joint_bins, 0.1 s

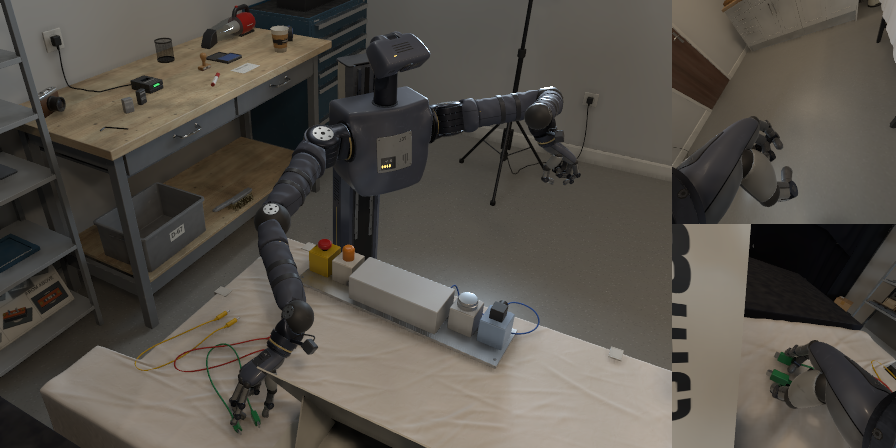R joints 73 50 -81 43 -143 62 -76, 659 -657 17, 31 -13 -94, 0 -99 14, 43, tips 21 38 125, 23 110 123, 4 83 125, -10 40 66, -21 39 60. L joints 112 71 -92 124 76 -112 120, 445 359 218, 9 -16 -98, -32 -94 12, 16, tips 17 -25 107, 17 -69 108, 6 -43 74, -10 -40 66, -21 -39 59. Torso joints 545. Base. Camera 1505 -896 1081, -75 37 -55, 45 89 0

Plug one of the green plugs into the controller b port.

128 128 128 127 128 128 128 90 126 129 128 128 125 129 129 126 128 128 128 128 128 128 128 128 128 128 128 128 128 128 43 128 128 128 128 128 128 128 128 128 128 128 128 128 128 128 128 128 128 128
